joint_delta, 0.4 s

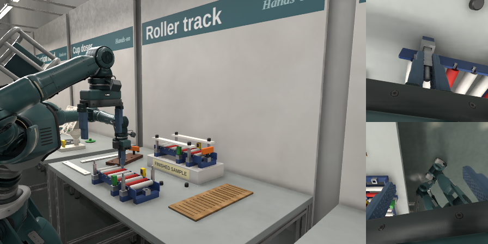R joints 140 69 -106 104 -64 116 -95, 358 -360 340, 0 0 -100, -73 -68 0, 110. L joints 90 57 -94 116 -92 86 -91, 407 235 81, 0 1 -100, 50 -86 -1, 11. Torso joints 399. Base. Camera 415 -1147 468, 22 97 -13, 97 -22 1

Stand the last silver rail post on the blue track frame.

L500500500501500500500515 B500500500
